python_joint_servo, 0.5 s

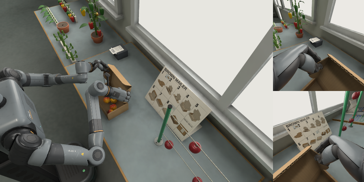R joints 44 33 -50 111 6 -98 137, 635 -74 1011, 57 36 -73, 46 -89 -8, 0, tips 18 40 122, 24 56 124, 6 53 123, -14 62 120. L joints 26 30 -31 116 -4 -95 120, 626 170 1006, 59 -33 -74, -41 -91 8, 0, tips 18 -39 123, 24 -55 126, 6 -52 123, -13 -56 120. Torso joints 648. Base. Camera 321 -650 1895, 34 50 -80, 84 -54 2
right.servo_j([0.760, 0.583, -0.871, 1.940, 0.103, -1.714, 2.399])
right.gripper.move(0.000)
right.move_thumb(0.018, 0.040, 0.122)
right.move_index(0.024, 0.056, 0.124)
right.move_middle(0.006, 0.053, 0.123)
right.move_ring(-0.014, 0.062, 0.120)
left.servo_j([0.460, 0.521, -0.542, 2.026, -0.065, -1.662, 2.099])
left.gripper.move(0.000)
left.move_thumb(0.018, -0.039, 0.123)
left.move_index(0.024, -0.055, 0.126)
left.move_middle(0.006, -0.052, 0.123)
left.move_ring(-0.013, -0.056, 0.120)
torso.move(0.648)
base.move(0.000, 0.000, 0.000)

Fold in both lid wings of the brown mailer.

right.servo_j([0.691, 0.608, -0.942, 1.972, -0.110, -1.607, 2.520])
right.move_thumb(0.018, 0.039, 0.122)
right.move_index(0.024, 0.057, 0.124)
right.move_middle(0.006, 0.054, 0.123)
right.move_ring(-0.014, 0.063, 0.120)
left.servo_j([0.367, 0.528, -0.606, 2.053, -0.263, -1.502, 2.231])
left.gripper.move(0.001)
left.move_thumb(0.018, -0.037, 0.123)
left.move_index(0.024, -0.055, 0.125)
left.move_middle(0.006, -0.054, 0.123)
left.move_ring(-0.013, -0.058, 0.120)
